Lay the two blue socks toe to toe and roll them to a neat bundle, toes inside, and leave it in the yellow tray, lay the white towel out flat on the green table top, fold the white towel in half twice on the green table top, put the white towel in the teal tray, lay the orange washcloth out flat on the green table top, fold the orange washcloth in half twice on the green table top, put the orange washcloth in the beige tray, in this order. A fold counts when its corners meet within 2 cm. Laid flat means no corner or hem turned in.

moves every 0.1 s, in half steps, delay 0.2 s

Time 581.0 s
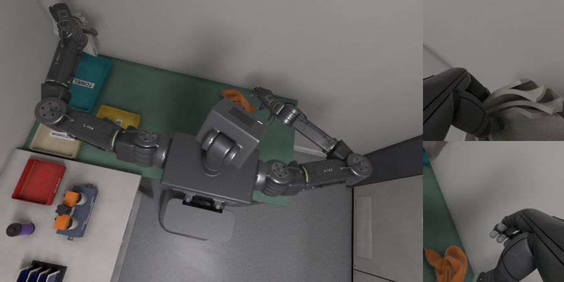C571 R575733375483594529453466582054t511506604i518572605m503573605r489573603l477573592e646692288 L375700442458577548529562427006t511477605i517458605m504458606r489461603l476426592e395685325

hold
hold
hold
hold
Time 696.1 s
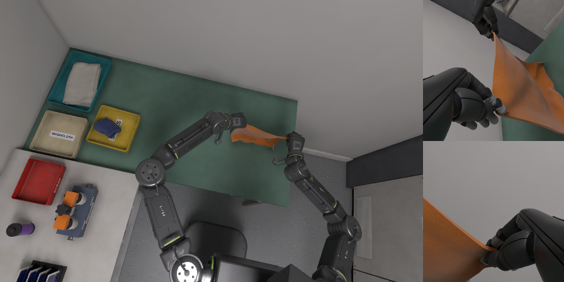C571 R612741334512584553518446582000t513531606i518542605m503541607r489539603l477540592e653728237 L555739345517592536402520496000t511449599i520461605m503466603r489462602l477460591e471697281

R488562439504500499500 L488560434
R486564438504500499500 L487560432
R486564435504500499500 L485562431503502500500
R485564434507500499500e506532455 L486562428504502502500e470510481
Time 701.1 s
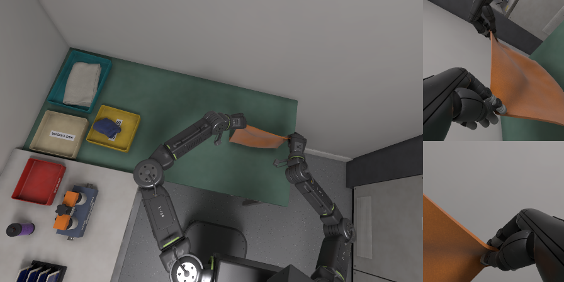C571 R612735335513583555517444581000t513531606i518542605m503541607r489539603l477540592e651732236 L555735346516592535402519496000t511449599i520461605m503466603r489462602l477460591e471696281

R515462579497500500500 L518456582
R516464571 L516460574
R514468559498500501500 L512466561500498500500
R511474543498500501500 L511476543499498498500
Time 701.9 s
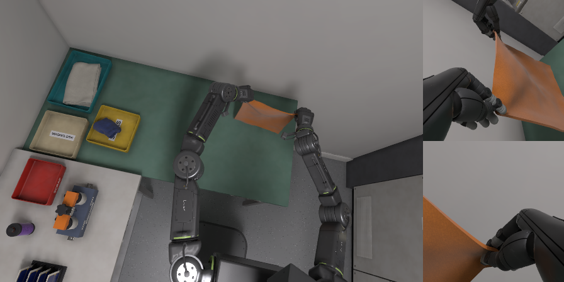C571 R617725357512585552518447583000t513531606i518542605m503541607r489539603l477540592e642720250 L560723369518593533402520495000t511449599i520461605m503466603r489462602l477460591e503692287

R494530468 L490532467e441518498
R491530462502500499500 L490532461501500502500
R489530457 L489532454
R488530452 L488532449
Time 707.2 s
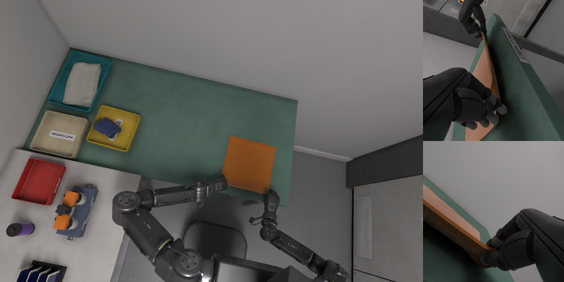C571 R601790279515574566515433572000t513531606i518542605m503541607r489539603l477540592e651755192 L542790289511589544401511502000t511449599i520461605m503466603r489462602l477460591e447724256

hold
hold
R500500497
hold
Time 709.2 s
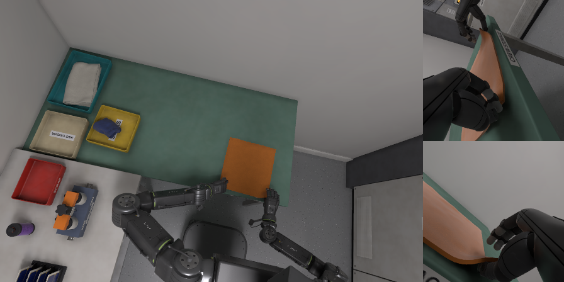C571 R600792277515574565516433573026t512520605i518559605m503559605r489559602l477561592e650755189 L541792287510589544401510502000t512453594i518459599m504462595r489441602l477439592e447726254

Lt514560507i494453503
Lt513560507i493453503
Lt513562506i492454501
hold
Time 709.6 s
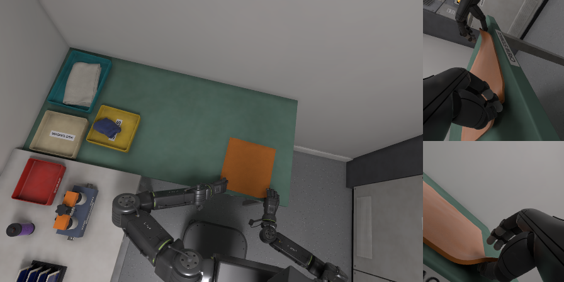C571 R600792277515574565516433573026t512520605i518559605m503559605r489559602l477561592e650755189 L541792287510589544401510502000t512451596i518457601m504461596r489441602l477439592e447726254

Lt513562505i492453500
hold
Lt515563505
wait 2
Lt514563505
Lt515563505
hold
Lt516563505
Lt517563505
hold
Lt518563505
Lt519563504
Lt520563504
hold
Lt521563504
Li493453501
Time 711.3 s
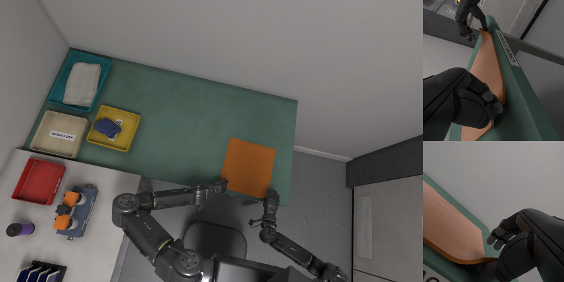C571 R600792277515574565516433573026t512520605i518559605m503559605r489559602l477561592e650755189 L541792287510589544401510502000t511451596i517458602m504461596r489441602l477439592e447726254

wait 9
Li494453501
hold
hold
hold
hold
hold
hold
hold
R499498490 Lt521560505i494456502m499486508r500503500l500503500
R497494481 Lt521565503i494450500m500481508r500497500l500498500
R496492477 Lt521569501i493447498m499478509r500491500l500492500
R495490478e497502479 Lt521574498i492441494m498470509r500485500l500485500
R493486480 Lt520577497i492440494m499466510r500486500l500487500
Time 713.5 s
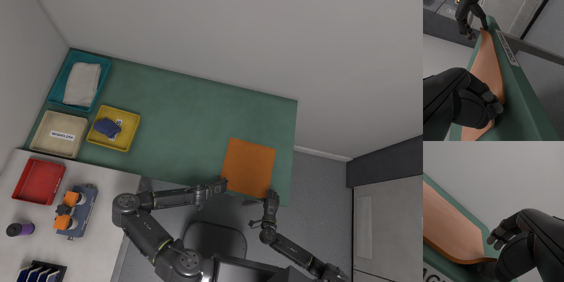C571 R600791276515574565516433573026t512520605i518559605m503559605r489559602l477561592e651755188 L541793287510589544401510502000t511451596i517458602m504460596r489441602l477439592e447726254

R493484480e492504472 Lm498467510r500490500
R496482480 Li491440494l500497499
R497480479e495502470 Lt522577497
R496478480 Lt520578497
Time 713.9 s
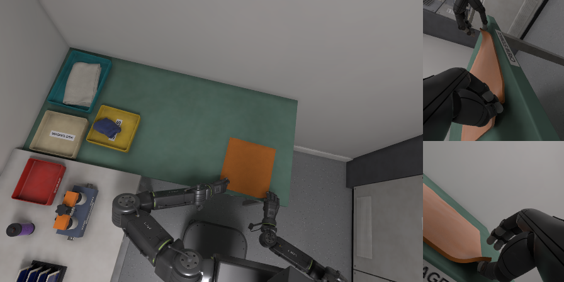C571 R599789273515574565516433573026t512520605i518559605m503559605r489559602l477561592e650755185 L541792287510589544401510502000t511450597i517457602m504458596r489425602l477425592e447726254

R497476481e494502471 Lt522578496m500469509
R496476483 Li491442493m498469509
R497474484 Lm500470510
R498480489 Lm499471510
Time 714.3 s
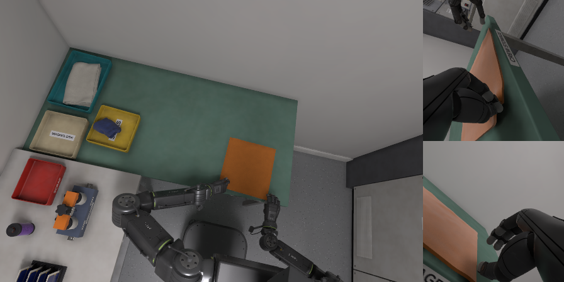C571 R599786270515574565516433573026t512520605i518559605m503559605r489559602l477561592e650755181 L541792287510589544401510502000t511449597i517456603m503456596r489424602l477425592e447726254

Lm499471509
Lt520579497l500498499
R500498497 Lt522579496
Lt520579497
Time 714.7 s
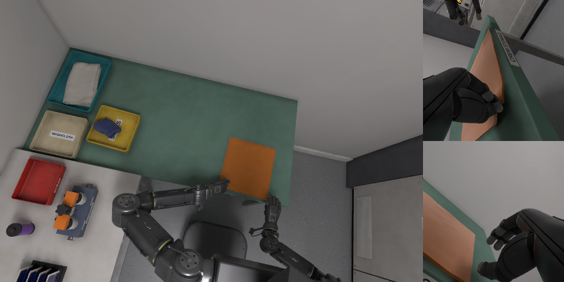C571 R598783268515574565516433573026t512520605i518559605m503559605r489559602l477561592e649755179 L541792287510589544401510502000t511449597i517456603m503456596r489424602l477425592e447726254

Lt522579496
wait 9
Lt519565503i492453498m499482510r500512501l499508502
Lt518560505i493456500m500489508r500519500l499514501
Lt521566502i493452497m500485508r500511499l500507500
Lt522566501i492451497m500482507r500497499l500497499
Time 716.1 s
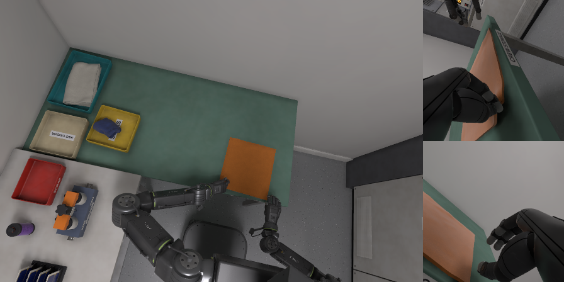C571 R598783268515574565516433573026t512520605i518559605m503559605r489559602l477561592e649755178 L541792287510589544401510502000t511449597i517456603m503456596r489430603l477430593e447726254

Lt519572500i492446495m499476509r500490500l500490498
Lt518571501m499476509l500493499
Lt522570501i491446495m499476509
Lt518570501m500477509
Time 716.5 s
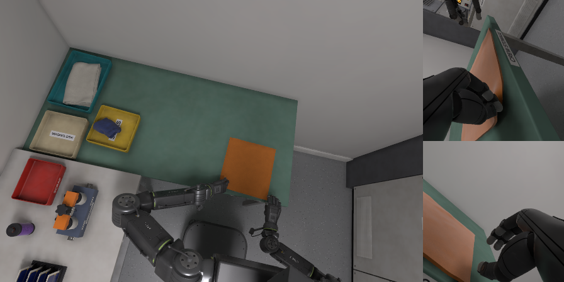C571 R598783268515574565516433573026t512520605i518559605m503559605r489559602l477561592e649755178 L541792287510589544401510502000t511449597i517456603m503455596r489431602l477430592e447726254

Lt521570501i491448494m499477509
Lt517569502
Lt521569501
Lt517568502
Lt521568501
Lt517568502
Lt516567503m500477509
Lt500516498i501497499m501489502
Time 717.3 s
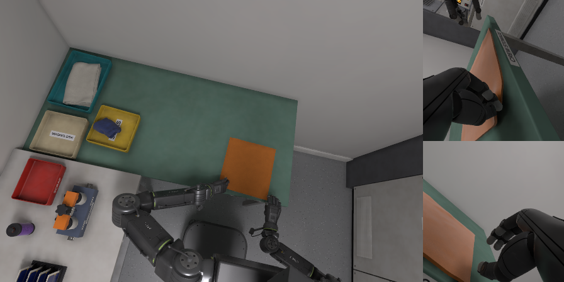C571 R598783268515574565516433573026t512520605i518559605m503559605r489559602l477561592e649755178 L541792287510589544401510502001t514460602i516444606m503450599r489429603l477427592e447726254

Lt489487502i506520505
Lt488482503i506522505
Lt492488501i503514502
Lt495494500i502506501
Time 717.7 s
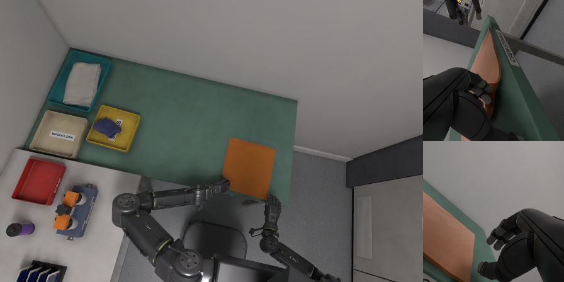C571 R598783268515574565516433573026t512520605i518559605m503559605r489559602l477561592e649755178 L541792287510589544401510502063t520501604i515420604m503430605r489429603l477427592e447726254

hold
Li501501500
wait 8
L490498495
L478498493
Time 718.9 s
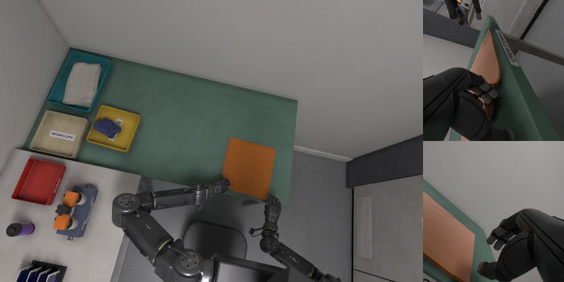C571 R598783268515574565516433573026t512520605i518559605m503559605r489559602l477561592e649755178 L541792287510589544401510502050t513492604i517430605m503429605r489429603l477427592e447726254

L469498492
L465496490
L467496489
L467494489
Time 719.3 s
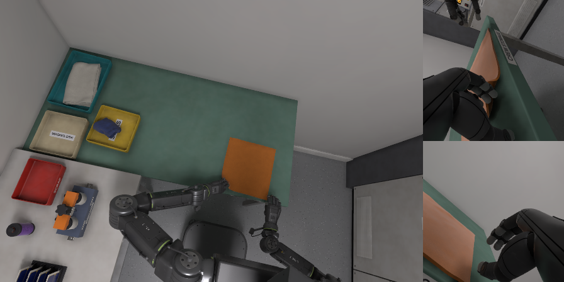C571 R598783268515574565516433573026t512520605i518559605m503559605r489559602l477561592e649755178 L538792286510589545401510502050t513492604i517430605m503429605r489429603l477427592e445724253

L470490489499498498500
L468484488496496495500
L468476488493494492500
L471470485492492491500
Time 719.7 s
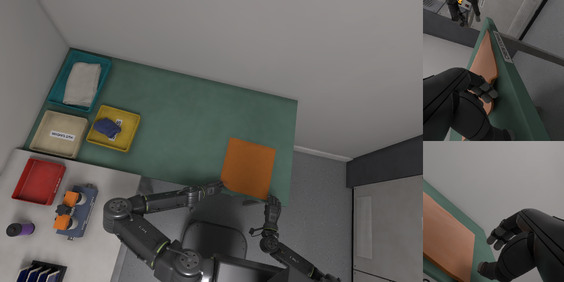C571 R598783268515574565516433573026t512520605i518559605m503559605r489559602l477561592e649755178 L533791285510589544401510502050t513492604i517430605m503429605r489429603l477427592e441721250

L471464485491490492500
L471462485492490494500
L480470489
L488482492
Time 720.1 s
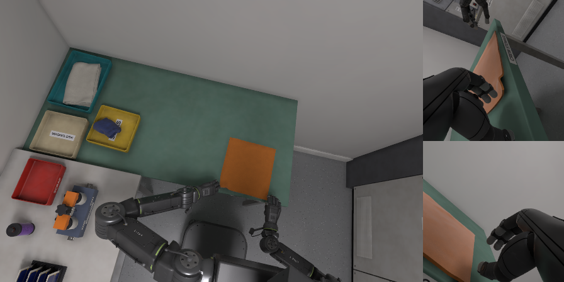C571 R598783268515574565516433573026t512520605i518559605m503559605r489559602l477561592e649755178 L528787283512591541401515497050t513492604i517430605m503429605r489429603l477427592e437716246

hold
hold
hold
L519500507490502506500
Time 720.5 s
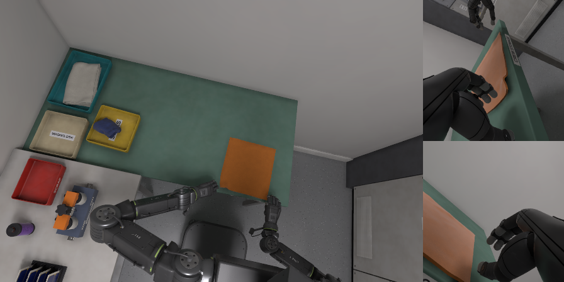C571 R598783268515574565516433573026t512520605i518559605m503559605r489559602l477561592e649755179 L526784282512591540401516494050t513492604i517430605m503429605r489429603l477427592e435713244

L536502517479504515500
L548504522471506522500
L551504522468506527500
L547506521468506527500e566496589
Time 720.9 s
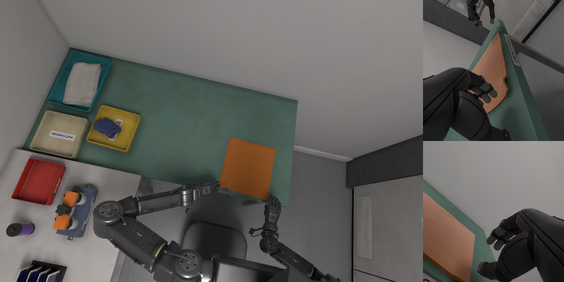C571 R598783268515574565516433573026t512520605i518559605m503559605r489559602l477561592e649755179 L529784283509594534401511494050t513492604i517430605m503429605r489429603l477427592e437713247

L541508517468506527500
L533510514468506527500
L528514511468506527500
L521520506477506520500
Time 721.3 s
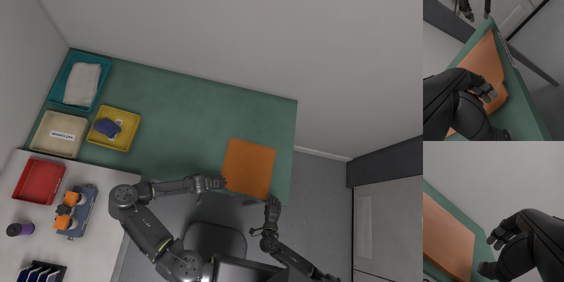C571 R598783268515574565516433573026t512520605i518559605m503559605r489559602l477561592e649755179 L535786286495599516400496497050t513492604i517430605m503429605r489429603l477427592e447714261

L514528501
L507532499
L504530499498500501500
L500522500
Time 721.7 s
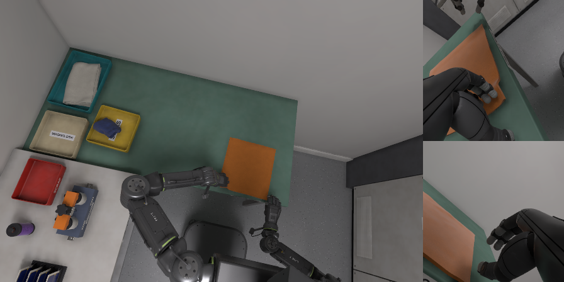C571 R598783268515574565516433573026t512520605i518559605m503559605r489559602l477561592e649755178 L538790287485599505401485501050t513492604i517430605m503429605r489429603l477427592e455714269

L496512498
L490504498
L487502498
L486502499
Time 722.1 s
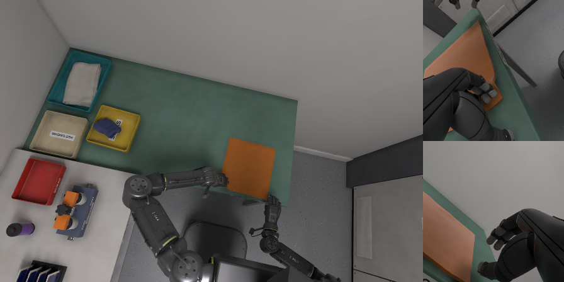C571 R598783268515574565516433573026t512520605i518559605m503559605r489559602l477561592e649755178 L538793287485599504401485501050t513492604i517429605m503429605r489429603l477427592e457716269

L486500499
L487496500
L490490501m500501500
L490480501
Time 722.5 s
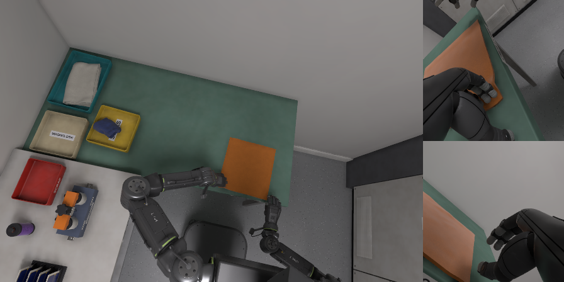C571 R598783268515574565516433573026t512520605i518559605m503559605r489559602l477561592e649755178 L536793287485599504401485501050t513492604i517429605m503429605r489429603l477427592e456715268

L490472501500498500500
L487466503502492496500
L480464507504486489500
L471458512505480485500
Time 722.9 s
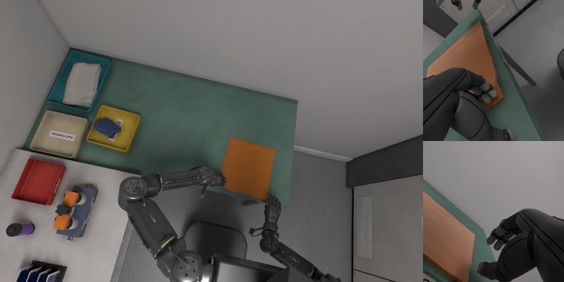C571 R598783268515574565516433573026t512520605i518559605m503559605r489559602l477561592e649755178 L535790288485599504401485501050t513492604i517429605m503430605r489429603l477427592e454714267

L463454518506478482500
L457450524507476481500
L457450527506478482500
L466462519505484488500
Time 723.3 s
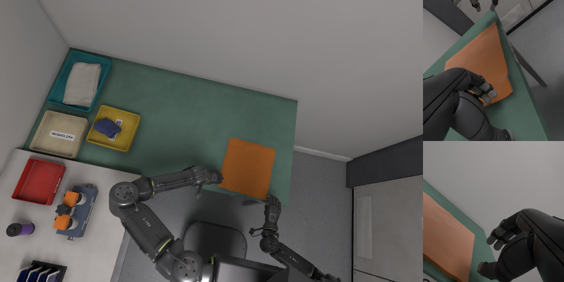C571 R598783268515574565516433573026t512520605i518559605m503559605r489559602l477561592e649755178 L530784290493600506401493490050t513492604i517429605m503430605r489429603l477427592e447711263

L481476511502490493500
hold
hold
hold
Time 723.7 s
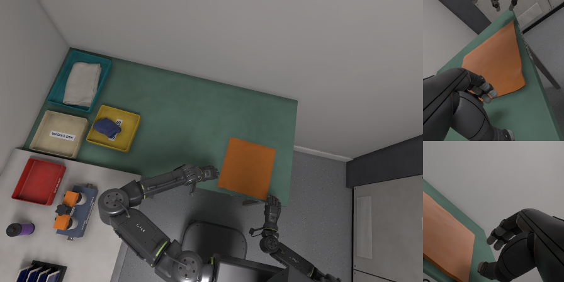C571 R598783268515574565516433573026t512520605i518559605m503559605r489559602l477561592e649755178 L525778293499600508402500481050t513492604i517429605m503430605r489429603l477427592e441707257

hold
R506492516493500501500t500497500i500503500m500502500r500503500l500502500 L510494515500492500500t500497500i500503500m500503500r500503500l500502500
R510484533487500503500t500494500i500506500m500506500r500506500l500506500 L522490534500482500500t500495500i500505500m500505500r500505500l500505500
R515478548483500504500 L529488549499474498500t500495500i500505500m500505500
R514478554480500504500 L534488555499470498500t500495500i500502500m500501500r500503500l500503500
